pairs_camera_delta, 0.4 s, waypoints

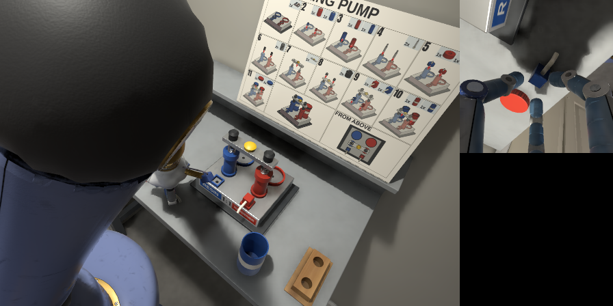R -153 80 658, -17 46 87, -67 59 -44, 36, tips 0 -26 147, 23 13 147, -22 13 147. Base. Camera 589, 8 -68 -73

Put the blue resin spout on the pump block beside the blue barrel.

position x=-1 y=+14 z=+15 rotation rx=+0.0 ry=+0.3 rz=+0.3 grip=-1 thumb thumb_x=+0 thumb_y=+0 thumb_z=+0 index index_x=+0 index_y=+0 index_z=+0 middle middle_x=+0 middle_y=+0 middle_z=+0
